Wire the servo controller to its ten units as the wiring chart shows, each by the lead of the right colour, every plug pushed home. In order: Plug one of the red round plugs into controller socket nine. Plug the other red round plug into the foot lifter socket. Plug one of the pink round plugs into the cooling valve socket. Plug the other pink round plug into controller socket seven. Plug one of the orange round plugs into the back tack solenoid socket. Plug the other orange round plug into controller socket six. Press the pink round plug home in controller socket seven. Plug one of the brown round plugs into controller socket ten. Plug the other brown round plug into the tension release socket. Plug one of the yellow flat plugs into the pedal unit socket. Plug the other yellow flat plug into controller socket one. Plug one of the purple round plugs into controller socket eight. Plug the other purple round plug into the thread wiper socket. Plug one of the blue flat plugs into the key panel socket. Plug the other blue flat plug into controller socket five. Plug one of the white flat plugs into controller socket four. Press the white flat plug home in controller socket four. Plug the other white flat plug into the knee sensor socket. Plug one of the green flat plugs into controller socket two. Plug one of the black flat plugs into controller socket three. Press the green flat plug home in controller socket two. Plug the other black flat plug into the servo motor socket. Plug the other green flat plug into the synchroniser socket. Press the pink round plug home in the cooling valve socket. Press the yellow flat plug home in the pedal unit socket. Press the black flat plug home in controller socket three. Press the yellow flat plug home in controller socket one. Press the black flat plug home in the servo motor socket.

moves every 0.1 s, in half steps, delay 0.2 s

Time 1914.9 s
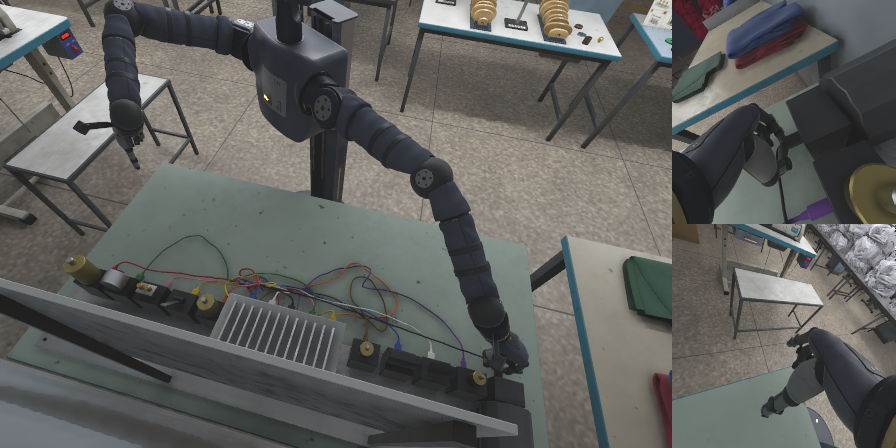C555 R352678436487599490442500582072t515487623i515605624m506544574r490540566l479539559e361607493 L612708288495597475403501524000t515464606i519449608m507456563r490458556l478459551e562631375

hold
hold
hold
L496500484
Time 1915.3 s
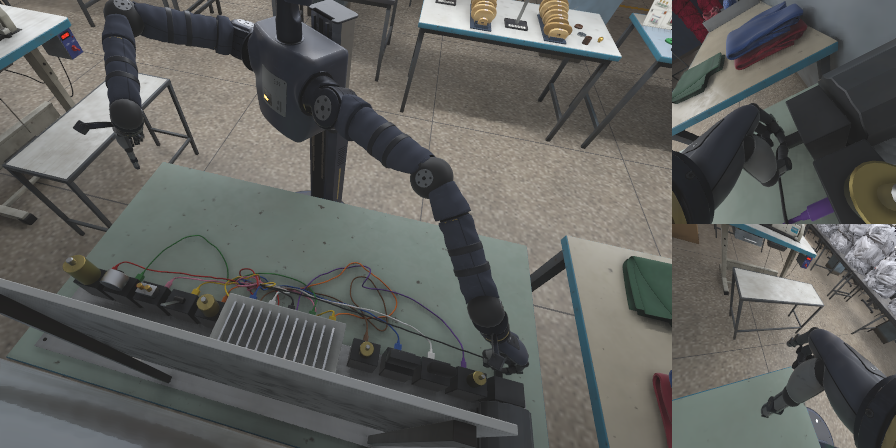C555 R352678436487599490442500582072t515487623i515605624m506544574r490540566l479539559e361607493 L612708288494597475403501524000t515464606i519449608m507456563r490458556l478459551e562631374

R499502493
hold
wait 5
L494498486
L496498490
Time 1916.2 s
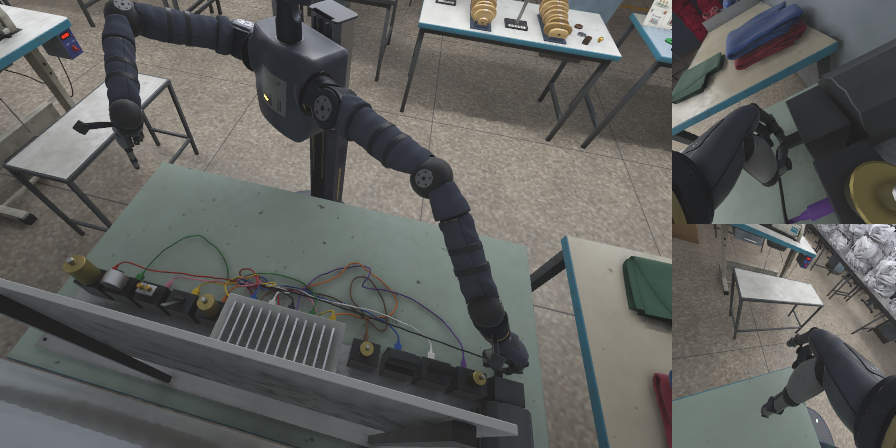C555 R352678436487599490442500582072t515487623i515605624m506544574r490540566l479539559e361607493 L612708288494597475403501524000t515465606i519449608m507456563r490458556l478459551e562630374

L497500497
L499498501
L500498506
L500498508
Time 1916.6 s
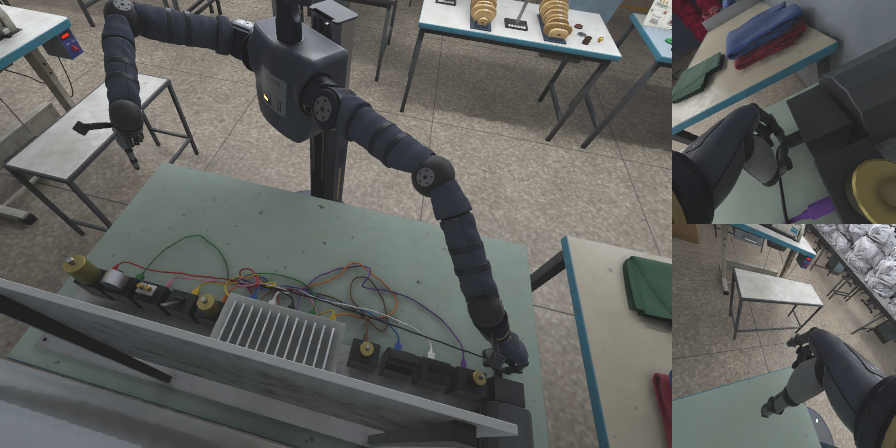C555 R352679435487599491442500582072t515487623i515605624m506544574r490540566l479539559e361607493 L612708289494596474403500525000t516464606i519449608m507456563r490458556l478459551e563628375

R500500500 L503498511
L503498511
L504498510
R501498501 L504498507
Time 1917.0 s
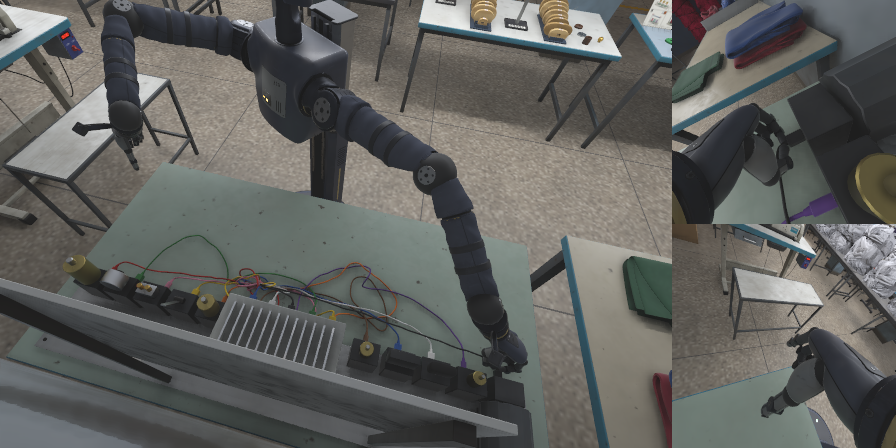C555 R352679435487599491442500582072t515487623i515605624m506544574r490540566l479539559e361607493 L611708289494596474403500525000t517464606i519449608m507456563r490458556l478459551e563626376

hold
hold
R500500503
hold
